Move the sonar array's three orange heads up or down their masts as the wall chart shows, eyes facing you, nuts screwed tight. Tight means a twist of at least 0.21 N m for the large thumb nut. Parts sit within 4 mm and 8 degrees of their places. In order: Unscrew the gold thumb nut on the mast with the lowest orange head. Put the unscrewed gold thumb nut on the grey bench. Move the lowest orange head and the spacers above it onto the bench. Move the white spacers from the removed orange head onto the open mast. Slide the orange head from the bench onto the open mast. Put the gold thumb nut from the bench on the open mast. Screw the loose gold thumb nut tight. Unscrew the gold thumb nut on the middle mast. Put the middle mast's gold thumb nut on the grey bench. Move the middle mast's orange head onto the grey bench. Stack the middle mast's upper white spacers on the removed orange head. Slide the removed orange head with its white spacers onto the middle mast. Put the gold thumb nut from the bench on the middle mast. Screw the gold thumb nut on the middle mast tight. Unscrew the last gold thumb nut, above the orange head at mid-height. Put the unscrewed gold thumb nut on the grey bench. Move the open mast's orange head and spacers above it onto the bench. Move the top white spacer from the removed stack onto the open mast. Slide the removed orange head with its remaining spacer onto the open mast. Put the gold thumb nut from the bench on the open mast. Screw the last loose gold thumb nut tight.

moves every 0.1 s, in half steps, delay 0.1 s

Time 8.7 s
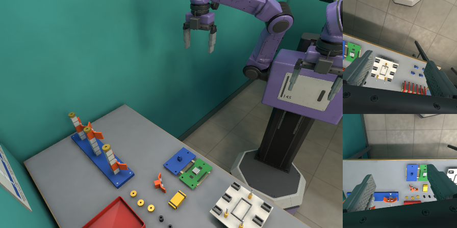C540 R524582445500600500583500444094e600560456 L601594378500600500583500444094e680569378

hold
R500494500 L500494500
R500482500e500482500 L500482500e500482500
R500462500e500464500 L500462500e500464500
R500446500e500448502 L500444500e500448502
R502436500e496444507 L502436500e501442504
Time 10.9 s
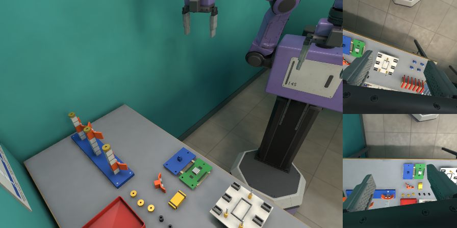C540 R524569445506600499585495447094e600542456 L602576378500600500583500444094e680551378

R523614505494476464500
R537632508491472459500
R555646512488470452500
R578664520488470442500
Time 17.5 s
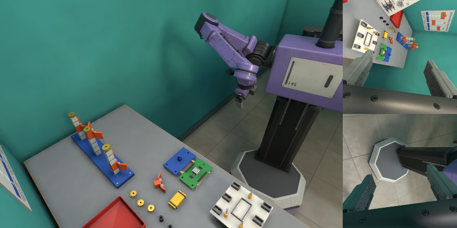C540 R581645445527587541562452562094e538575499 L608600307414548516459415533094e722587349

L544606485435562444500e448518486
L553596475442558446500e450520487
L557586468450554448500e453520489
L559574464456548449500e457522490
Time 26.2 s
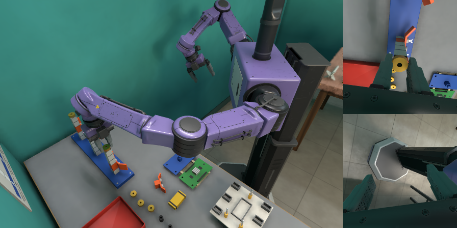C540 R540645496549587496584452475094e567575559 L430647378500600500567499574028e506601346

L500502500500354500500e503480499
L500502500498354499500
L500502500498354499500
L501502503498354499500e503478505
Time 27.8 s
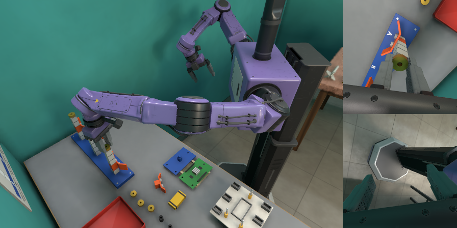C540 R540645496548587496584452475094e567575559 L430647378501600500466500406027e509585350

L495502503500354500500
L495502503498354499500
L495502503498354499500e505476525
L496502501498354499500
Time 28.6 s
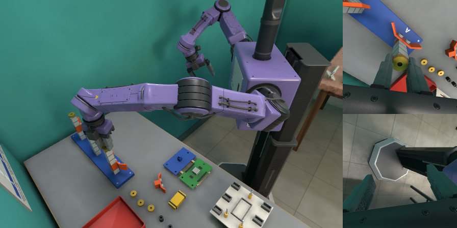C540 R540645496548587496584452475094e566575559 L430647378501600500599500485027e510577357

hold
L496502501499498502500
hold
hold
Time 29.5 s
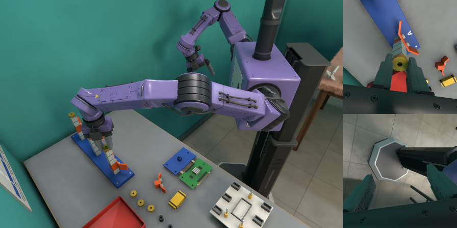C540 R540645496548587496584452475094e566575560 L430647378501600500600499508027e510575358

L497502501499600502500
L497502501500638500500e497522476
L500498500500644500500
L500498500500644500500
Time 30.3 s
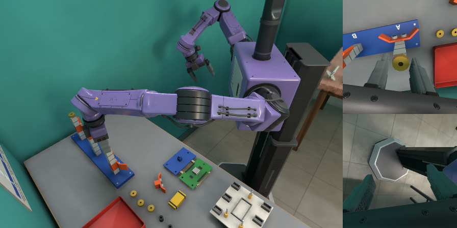C540 R540645496549587496584452475094e567575560 L430647378500600500531500405038e509581352

L500500500500644500500
L500500500500644500500
L500500500500644500500e496526486
L500500500500644500500
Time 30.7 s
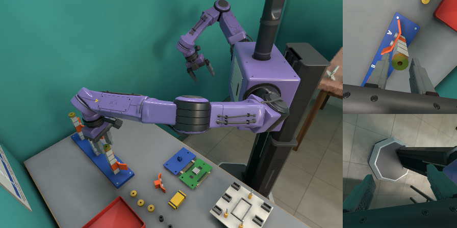C540 R540645496549587496584452475094e567575560 L430647378500600500447500415038e509585349

L500500500500644500500
L500500500500644500500e497526491
L500500500500646500500
L500500500500644500500
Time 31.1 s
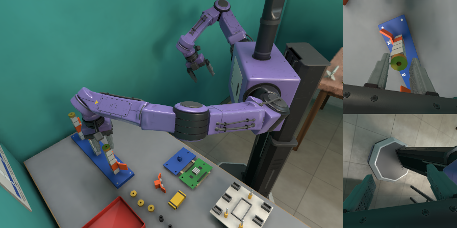C540 R540645496549587496584452475094e566575560 L430647378500600500401500487038e508590347

L500500500502644501500
L500500500502644501500e499526491
L500500500500644500500
L500500500499644502500
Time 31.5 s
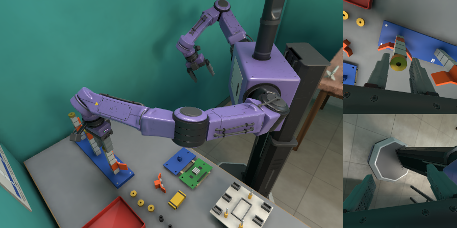C540 R540645496549587496584452475094e566575560 L430647378501600500426500567038e507594346

L500500500499644502500e497524495
L502502501500644500500
L500500500500644500500
L501500498500644500500e499522497
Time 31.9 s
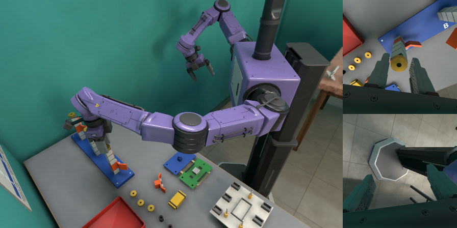C540 R540645496549587496584452475094e566575560 L430647378500600500504500600038e507598345

L500500500500628500462
L500500500500548500500
L501500498500454500500e497496501
L501500498500384500500
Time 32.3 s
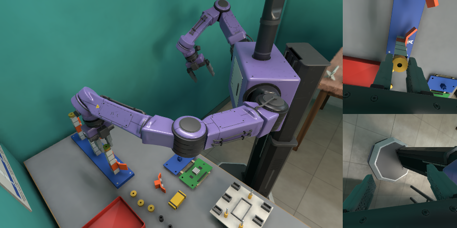C540 R540645496549587496584452475094e567575560 L430647378500600500570500572027e507601345

L500500500500360500500
L500500500500356500500e504478501
L500500500500356500500
L500500500500356500500
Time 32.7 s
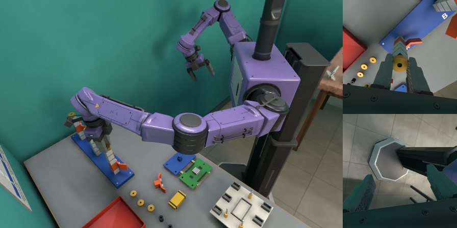C540 R540645496549587496584452475094e566575560 L430647378500600500502500600027e507598345

L501500503500356500500e503478503
L501500503500356500500
L501500503500356500500
L499500504500354500500e502478507
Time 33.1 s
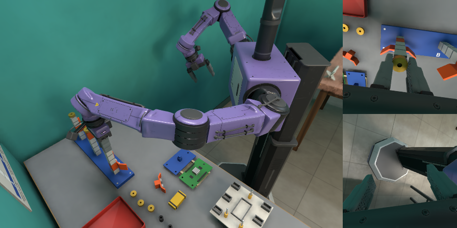C540 R540645496549587496584452475094e566575559 L430647378500600500425500566027e508594346

L499500504500354500500
L499500504500356500500
L499500504500356500500e501478511
L496500505500356500500
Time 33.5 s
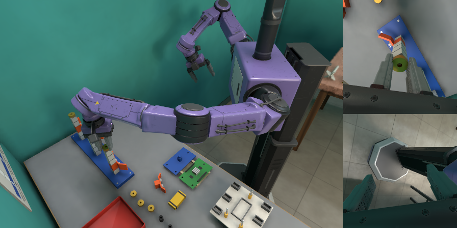C540 R540645496548587496584452475094e566575559 L430647377500600500401500484027e508589347

L496500505500356500500
L494500504500356500500
L495500503500356500500e501478515
L495500503500354500500
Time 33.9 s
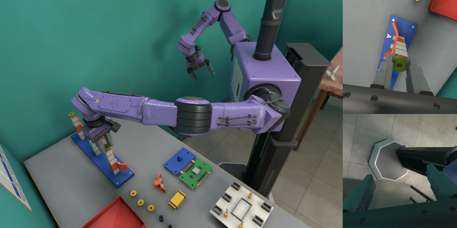C540 R540645496548587496584452475094e566575559 L431647378500600500448500414027e509585349

L493500502499354502500
L493500502499356502500e502476520
L493500502499356502500
L494500500500356500500
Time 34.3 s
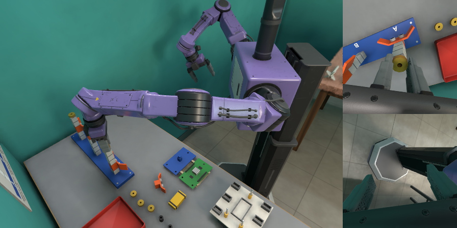C540 R540645496548587496584452475094e566575560 L431646378501600500533500406027e509581352

L494500500498356499500e503480524
L494500498498356499500
L494500498498364499500
L496500499498404499500
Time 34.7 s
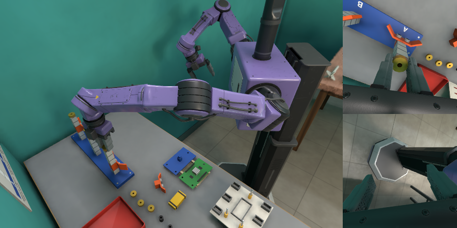C540 R540645496548587496584452475094e566575560 L430646378500600501593500464027e510577356

L496500499498450499500
hold
hold
hold
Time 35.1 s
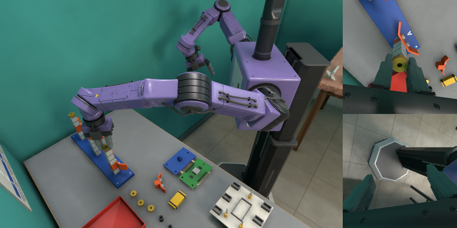C540 R540645496549587496584452475094e566575560 L430646378501600500600499507027e510575359

L498500499500500500500
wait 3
L500500500500500500500
hold
hold
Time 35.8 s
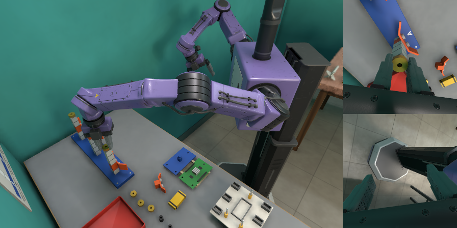C540 R540645496549587496584452475094e566575560 L430646378501600500600499508027e510575359

hold
L498500499500510500511
L498500499500552500500
L499500497499598502500
L499500497500632500500e498520474
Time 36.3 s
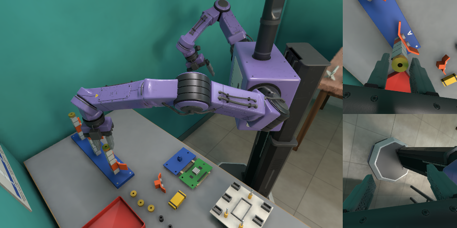C540 R540645496549587496584452475094e566575560 L430646378500600500600500500038e510575359

L501500498500642500500
L498500499500644500500
L500500500502644501500e495526475
L499500502500644500500
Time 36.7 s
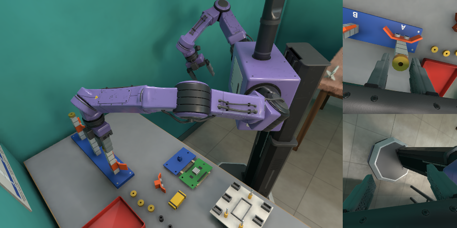C540 R540645496549587496584452475094e566575560 L430646378500600500568500427038e509578355

L500500500500644500500
L500500500500644500500e495526482
L501500498500644500500
L500500500500644500500
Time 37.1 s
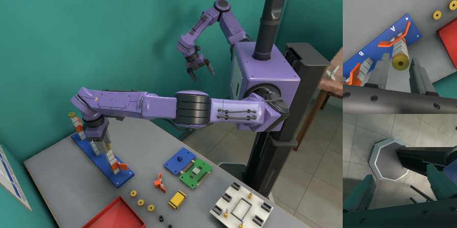C540 R540645496549587496584452475094e566575560 L430646378500600500487500401038e509583351

L500500500500644500500e498526487
L501500503500644500500
L500500500500644500500
L500500500500644500500e497526489
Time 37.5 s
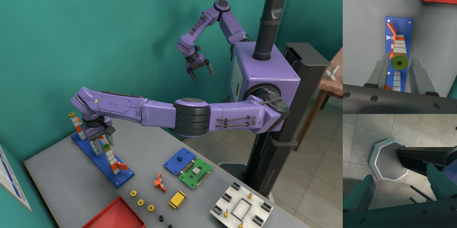C540 R540645496549587496584452475094e566575560 L430646378500600500416500446038e508587348

L500500500500644500500
L500500500500644500500
L500500500500644500500
L500500500500644500500e498526493
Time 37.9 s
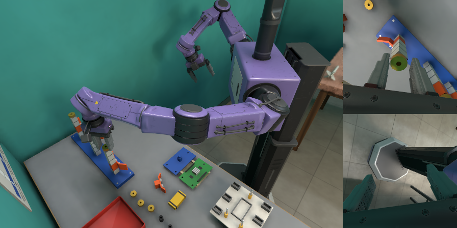C540 R540645496549587496584452475094e566575560 L430646378500600500405500530038e508591347

L500500500502644501500
L500500500502644501500
L501500498500644500500e497522497
L502500501500644500500
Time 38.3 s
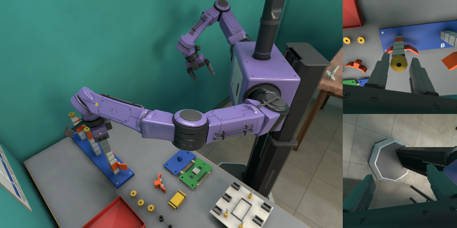C540 R540645496549587496584452475094e566575560 L430646378500600500462500592038e507595346

L500500500500644500500
L500500500500644500500e499524497
L500500500500628500462
L500502500500548500500
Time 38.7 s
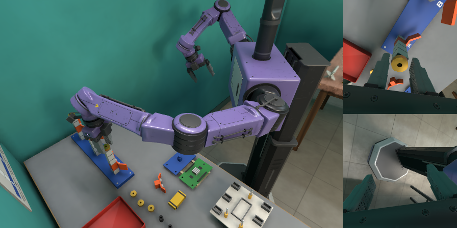C540 R540645496549587496584452475094e567575560 L430646378500600500546500589038e507599346

L500500500500454500500e503496499
L500500500500384500500
L500500500500360500500
L500500500500356500500e504476501
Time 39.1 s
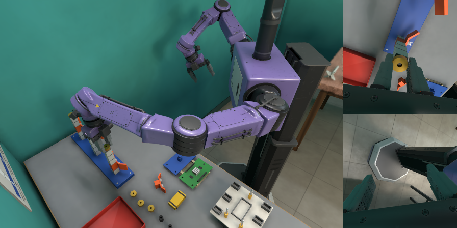C540 R540645496549587496584452475094e566575560 L430646378500600500544500590027e507599345

L500500500500356500500
L500500500500356500500e504482501
L501500503500356500500
L501500503500356500500
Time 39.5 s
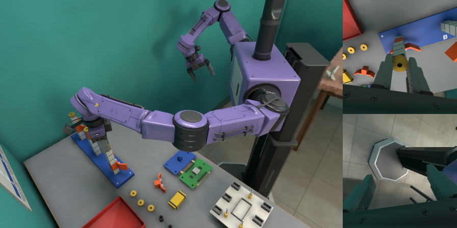C540 R540645496549587496584452475094e566575559 L430646378500600500460500592027e507595346

L501500503500356500500e501478504
L499500504500354500500
L499500504500354500500
L499500504500356500500e500474513
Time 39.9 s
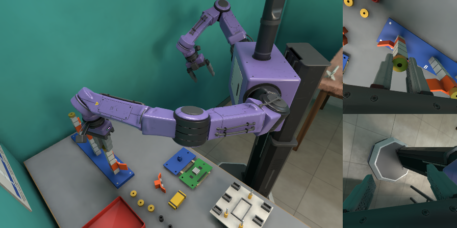C540 R540645496549587496584452475094e566575559 L430646377500600500404500528027e508591346

L499500504500356500500
L496500505500356500500e503480511
L496500505500356500500
L494500504500356500500
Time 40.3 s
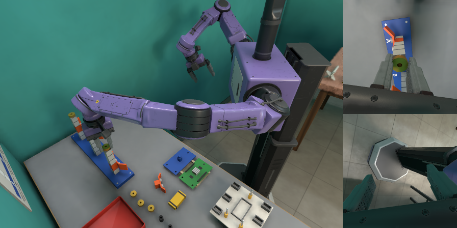C540 R540645496548587496584452475094e566575559 L431646378500600500417500444027e509587348

L495500503500356500500
L495500503500354500500e503478518
L493500502500354500500
L493500502500354500500
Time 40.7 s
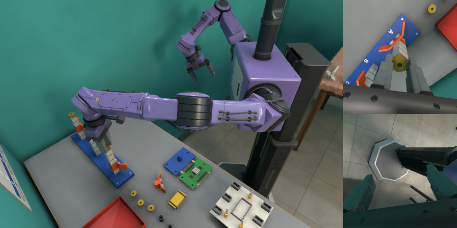C540 R540645496548587496584452475094e566575560 L431646378501600500490500401027e509582351

L493500502499356502500e504476520
L494500500499356502500
L494500500497356501500
L494500500498356499500e504480527
